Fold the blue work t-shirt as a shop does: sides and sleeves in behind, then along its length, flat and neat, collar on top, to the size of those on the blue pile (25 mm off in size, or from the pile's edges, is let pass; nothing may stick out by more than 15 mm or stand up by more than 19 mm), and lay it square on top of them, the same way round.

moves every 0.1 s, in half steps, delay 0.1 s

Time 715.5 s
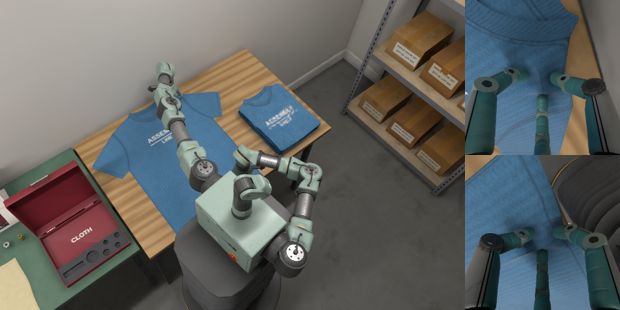C560 R526902452499600500465500406031t500481647i521512647m476513647e590836424 L435902565501600500437500578034t500520647i525486647m477486647e447827497

Rt500505500i495497500 Lt500494500i495503500m505503500
Rt500505500i495497500m501500500 Lt500494500i495503500m505504500
Rt500506500i495497500 Lt500494499i495503499m505504499
Rt500506500i495497500 Lt500494499i499500499m506504499
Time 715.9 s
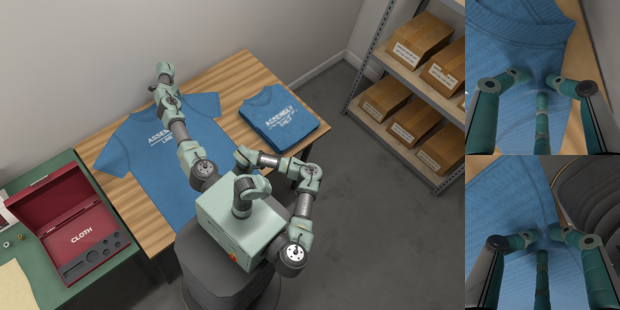C560 R526902452500600500465500407025t500486647i516510647m476514647e590836424 L435901565501600500437500578026t500514647i523487647m480488647e447827497

Rt500502500i495497500 Lt500494499m506504499
Rt500500499i495497500 Lt500495500m503502500
Ri495496500 Lt500495500m500501500
Ri495497500 Lt500495500i500500501
